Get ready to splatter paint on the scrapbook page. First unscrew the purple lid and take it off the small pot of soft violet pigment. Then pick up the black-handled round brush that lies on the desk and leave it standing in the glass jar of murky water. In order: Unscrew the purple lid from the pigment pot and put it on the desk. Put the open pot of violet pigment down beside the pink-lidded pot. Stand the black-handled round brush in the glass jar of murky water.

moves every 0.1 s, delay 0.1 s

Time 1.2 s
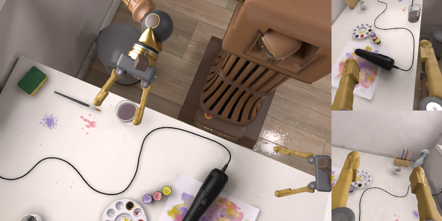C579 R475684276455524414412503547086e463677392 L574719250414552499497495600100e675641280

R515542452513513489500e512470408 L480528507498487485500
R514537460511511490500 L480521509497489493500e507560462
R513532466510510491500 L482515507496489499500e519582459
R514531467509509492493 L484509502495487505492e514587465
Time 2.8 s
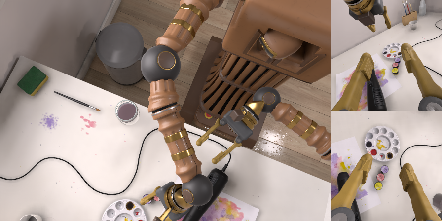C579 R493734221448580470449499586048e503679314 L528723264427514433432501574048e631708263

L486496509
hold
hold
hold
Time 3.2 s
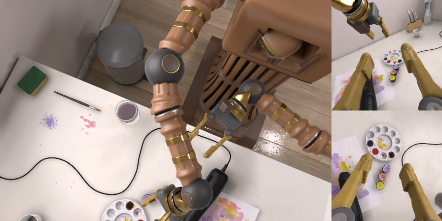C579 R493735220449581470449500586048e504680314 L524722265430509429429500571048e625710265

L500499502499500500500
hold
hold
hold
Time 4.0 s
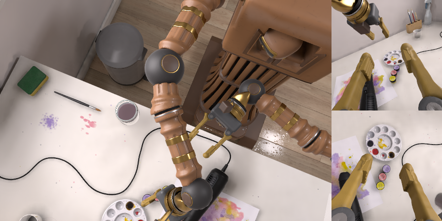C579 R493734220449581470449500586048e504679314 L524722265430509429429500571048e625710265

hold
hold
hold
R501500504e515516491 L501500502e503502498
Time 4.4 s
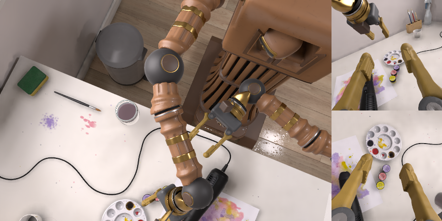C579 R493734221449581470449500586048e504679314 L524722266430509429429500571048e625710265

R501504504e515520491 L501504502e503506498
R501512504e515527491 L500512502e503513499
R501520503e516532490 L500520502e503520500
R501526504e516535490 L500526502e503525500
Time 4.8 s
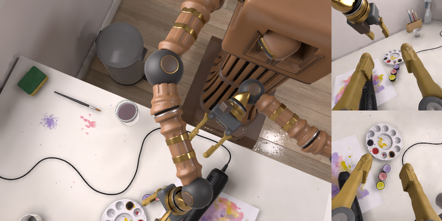C579 R493738221449581470449500586048e504683314 L524726266430509429429500571048e625713265

R501529504e516538490 L500529502e503528500
R501526504e515537491 L501526501e503527499
R501526504e515538491 L501526501e503528499
R501527504e515540491 L501527501e503529499
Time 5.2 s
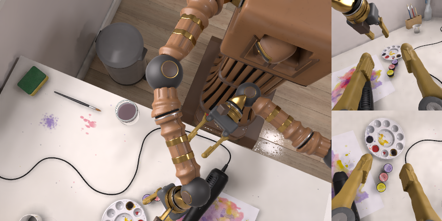C579 R493747221449581470449500586048e504692314 L524735266430509429429500571048e625722265

R501527503e515541491 L500528502e503530499
R501528503e515540491 L500528502e502529499
R501527504e515539491 L500527502e502529499
R501528504e515540491 L501528502e503530499
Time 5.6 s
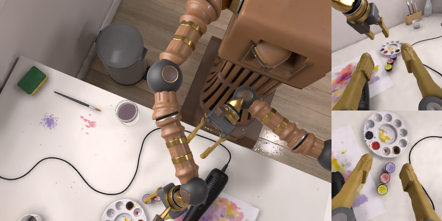C579 R493757221449581470449500586048e504702313 L524745266430509429429500571048e625732265

R501528504e514541491 L501528501e503530499
R501525503e514540491 L500525501e503529499
R501519503e514534492 L500519501e502524499
hold
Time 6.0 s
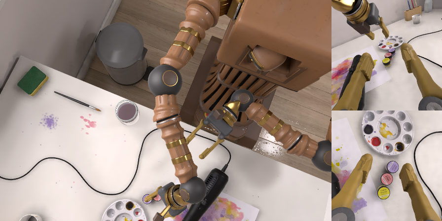C579 R493765221449581470449500586048e504711313 L524753266430509429429500570048e625741265

hold
hold
hold
hold
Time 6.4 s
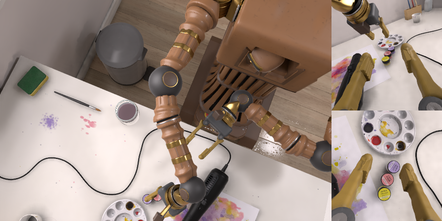C579 R493766221449581470449500586048e504712313 L524754266430509429429500571048e625742265

R496511508500501500500
R492522512500502500500
R487532515501503499500
R486535516501503498500
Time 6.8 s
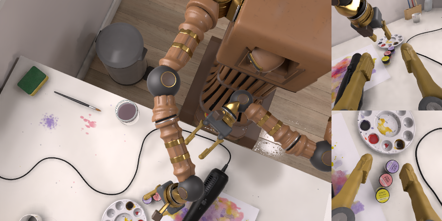C579 R491772223449581471450500587048e502715314 L524754266430509429429500571048e625742265

R488532513
R492530510
R495525506500501500500
R498522504
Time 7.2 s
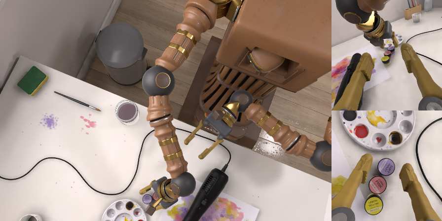C579 R487783225449582473452500588048e499720316 L524754266430509429429500571048e625742265

R500514503
hold
hold
hold
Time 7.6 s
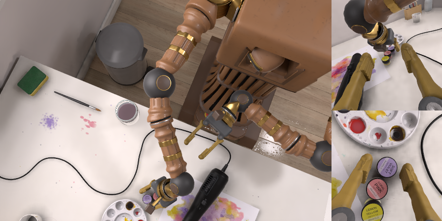C579 R487787225449582473452500588048e500722315 L524754266430509429429500571048e625742265

hold
R501499503500500500479
hold
hold
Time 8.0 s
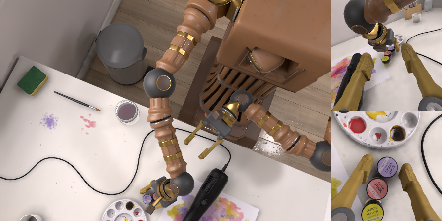C579 R487787225449582473452500588033e500722315 L524754266430509429429500571048e625742265

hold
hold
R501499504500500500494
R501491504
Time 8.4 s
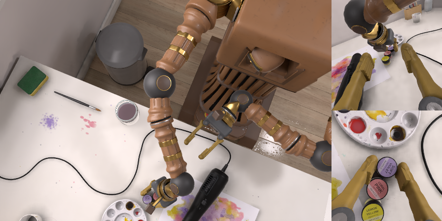C579 R487787225449582473452500588032e500722315 L524754266430509429429500571048e625742265

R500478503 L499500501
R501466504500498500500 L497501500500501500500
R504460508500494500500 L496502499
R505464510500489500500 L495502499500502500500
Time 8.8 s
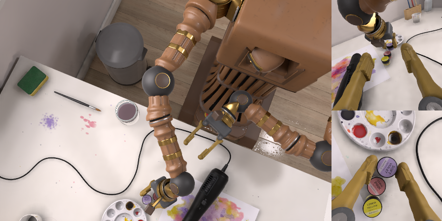C579 R487778226450582471450500587033e498717317 L523755265429509430429500571048e625742265

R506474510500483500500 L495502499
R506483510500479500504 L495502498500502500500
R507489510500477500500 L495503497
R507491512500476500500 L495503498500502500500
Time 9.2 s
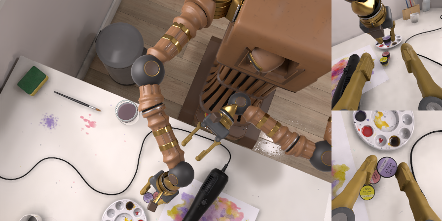C579 R489771228457581461433500574034e490712323 L522756264428509431431500572048e625742265

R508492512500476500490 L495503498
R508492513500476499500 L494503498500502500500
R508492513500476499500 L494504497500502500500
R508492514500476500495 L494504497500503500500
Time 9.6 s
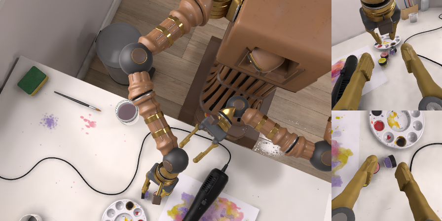C579 R491769232469582451415500553024e482710332 L519757263427509433432500574048e625742265

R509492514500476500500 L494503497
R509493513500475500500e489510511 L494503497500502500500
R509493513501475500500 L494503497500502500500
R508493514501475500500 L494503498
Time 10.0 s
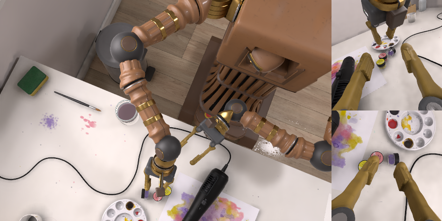C579 R494766236484582444404500527027e476711339 L517759261425509435434500575048e625743265

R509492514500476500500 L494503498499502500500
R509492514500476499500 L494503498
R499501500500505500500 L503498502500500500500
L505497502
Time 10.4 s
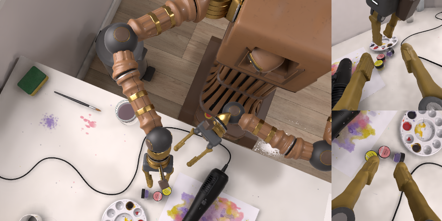C579 R496765239497582442400500506027e473711344 L516760261424509436435500576048e625743265

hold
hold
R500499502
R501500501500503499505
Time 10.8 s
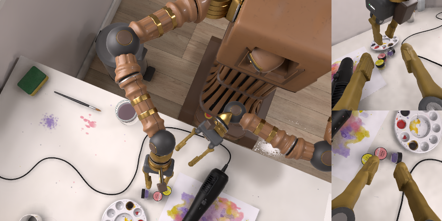C579 R495766237490582443402500518027e474710342 L517759261424509435435500576048e625743265

R498503500502511494500
R493506500503520488504
R490508499504529483500
R489510499505533481500
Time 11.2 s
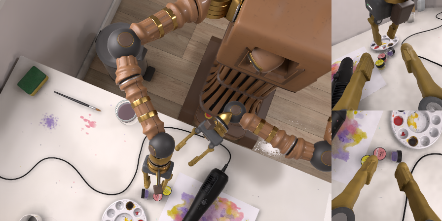C579 R493767236489584448407509535031e476711339 L517759261424509435435500576048e625743265

R488511499505535480500
R489511499505536479505
R488510499505536479500
R489510500505536479507e516518477
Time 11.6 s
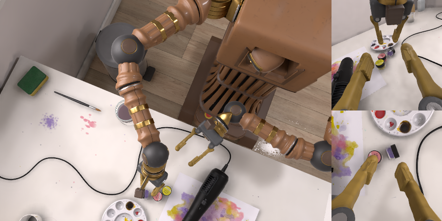C579 R489771235490590457433526570036e478713335 L517759261424509435435500576048e625743265

R489510500505536480500e517519477
R489511500506536480500
R490511500506536480500
R490510500505534480503
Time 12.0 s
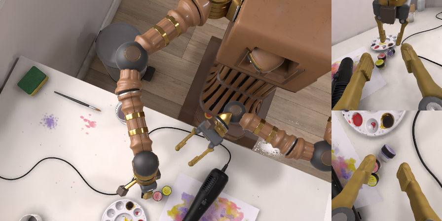C579 R485775235496594467474531591039e481717331 L517759261424509435435500576048e625743265

R492508500504531483500
R493506501503525486500
R497504501502515492500
R499501502501507496500
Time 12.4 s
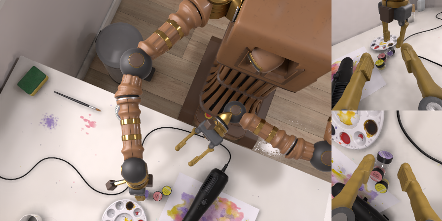C579 R482778234503596471509529595042e483719329 L517759261424509435435500576048e625743265

hold
hold
hold
R502509500
R503518496500498500500
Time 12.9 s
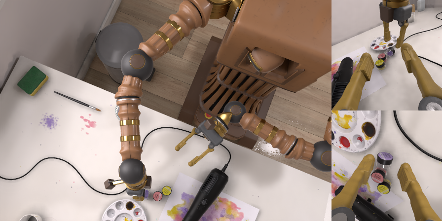C579 R482778234504596471511528595042e484720328 L517759261424509435435500576048e625743265

R503523495
R503520496
R503516499499499501500
R502513500
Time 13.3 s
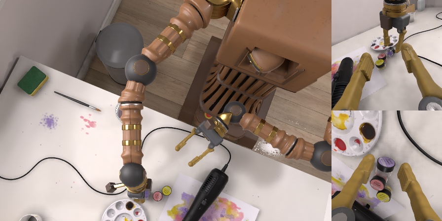C579 R482785231505596472509528596042e487724325 L517759261424509435435500576048e625743265

R502508501
hold
R502500504500500500500
hold
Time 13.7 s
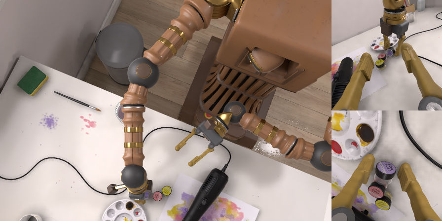C579 R482788230504596471508528596042e488725324 L517759261424509435435500576048e625743265

hold
hold
R502499504500500500495
R502500504500500500485
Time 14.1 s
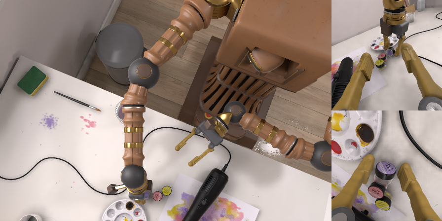C579 R482788230505596471508528596041e488725324 L517759261424509435435500576048e625743265

hold
R502499504
hold
R502499504500500501494
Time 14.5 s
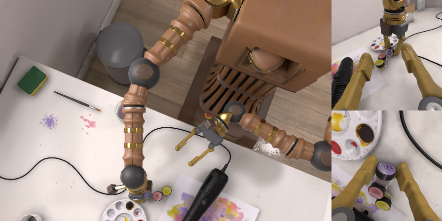C579 R482788230505596472508528596032e488725323 L517759261424509435435500576048e625743265

hold
hold
R502487507
R502475510498499501500 L500499501
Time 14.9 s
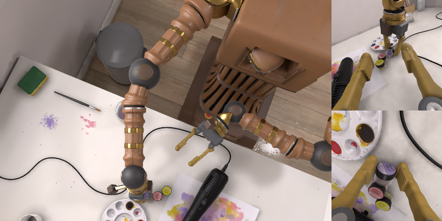C579 R483788230504596472508528596032e488725323 L517759261424509435435500576048e625743265

R503467511492493505500 L499499501500501500500
R505469510486486509500 L499499501
R508473508482480513500 L499500500500502500500
R510475508480477515500 L499500500
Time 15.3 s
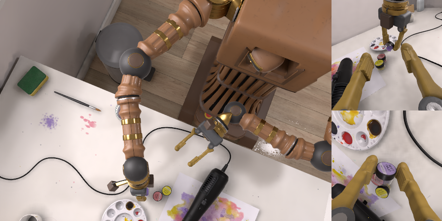C579 R483778232500592460494540592032e480719333 L516759260424509436436500577048e626743265

R512475509479476515500 L499500500500502500500
R512476510478476515500
R512478510478476515500 L499500500500502500500
R513480511478476516500 L499500500
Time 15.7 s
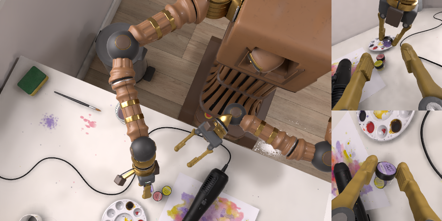C579 R487771234499579439462556573032e472717345 L516759260422509438437500578048e626742265

R513483511479476516500 L499500500499502500500
R513486512479476515500e489515521 L499500500
R513488512479476515500 L499500500500502500500
R513488512478476515500
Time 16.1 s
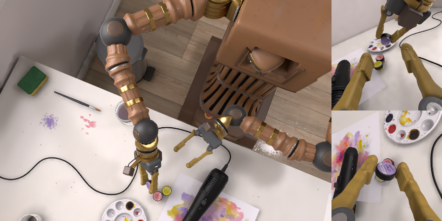C579 R490766237505562422435561545032e466720355 L515760260421509439439500579048e627742264

R514489513478476515500 L499500501500502500500
R515490514479475515500
R516491514479475515500 L499499500
R517491514479475515500 L499499500500501501500
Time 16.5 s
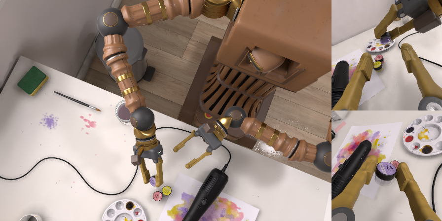C579 R494762241519544412416554509032e464723364 L515760259420509440440500580048e627742264

R517491514478476515500 L499499500500502501500
R514489514478477515500
R514489514478477515500 L500500501
R514489514478476516500 L499500501500501500500
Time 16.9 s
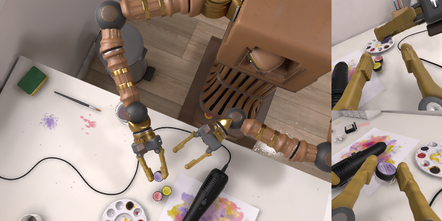C579 R498758245536526411411536474032e463719367 L514760259419509442441499581048e628742264

R515490515478476516500
R515491515479476516500 L499499501500501500500
R513493514482479513500 L500499501499501500500
R510494512485482511500 L500499501
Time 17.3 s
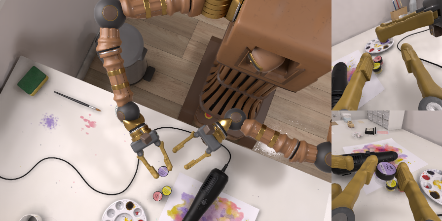C579 R502755249556514418417511445032e464715365 L514760259419509442442499582048e628742264

R507496508490488507500
hold
hold
R501499502
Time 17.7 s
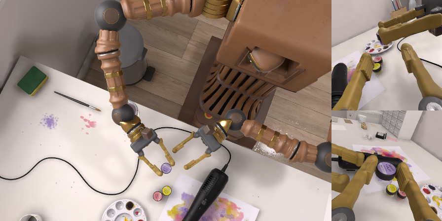C579 R504755251564510423423500436032e464715364 L514760259419508443442500582048e628742264

hold
hold
hold
L499499500
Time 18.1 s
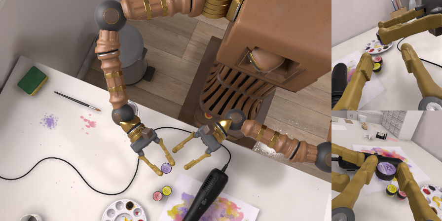C579 R504755251564510423423500436032e464715364 L514760259419508443442500582048e628742264

L491500495
L482501489
L476501486
L476501485
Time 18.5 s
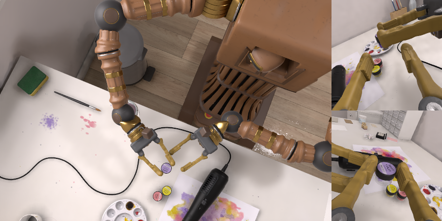C579 R504755251563510423423501436032e464715364 L509761256419508442442500582048e625742265

L479501487
L481501488
L483501489
L486501491
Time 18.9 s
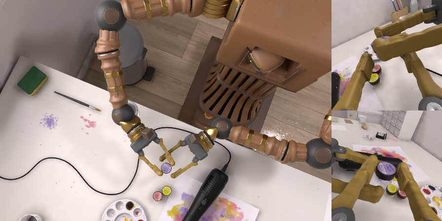C579 R504755251563510423423501436032e464715364 L502761251419508443442500582048e619741267

L491500494
hold
hold
hold
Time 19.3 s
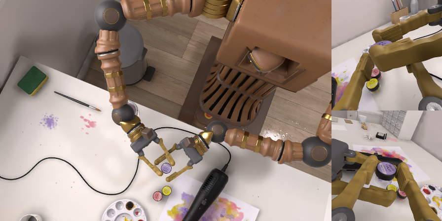C579 R504755251563510423423501436032e464715364 L499762249419508443442500582048e618741268

L501499502500500500460
L501499502500500500460
L501499502500500500460
L501499501500500500462
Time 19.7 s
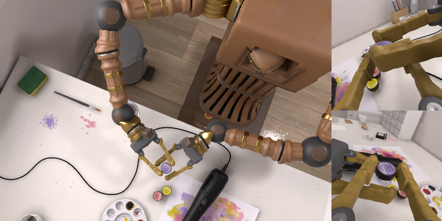C579 R504755251564510423423501436032e464715364 L500762249419508443442500582024e618741268

hold
hold
hold
hold
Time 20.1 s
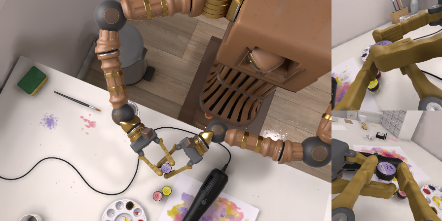C579 R504755251563510423423501436032e464715364 L499762249419508443442500582023e618741268

R501499502500500500514
R501499502500500500512
hold
hold
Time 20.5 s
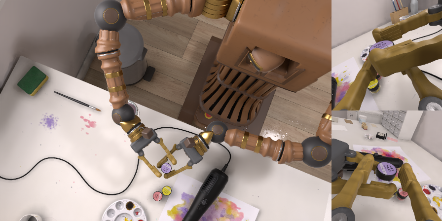C579 R504755251564510423423501436044e464715364 L499762249419508443442500582023e618741268

R500499501503501503500
R501499501508501507500
R501499501513502511500
R501500502516502513500
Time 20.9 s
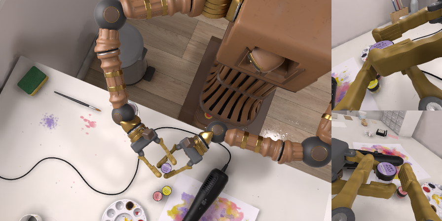C579 R504755250562519424422501437044e465710363 L499762249419508443442500582023e618741268

R500500502518502514500
R499500503518502514500
R499499503518503515500
R498499503518503515500
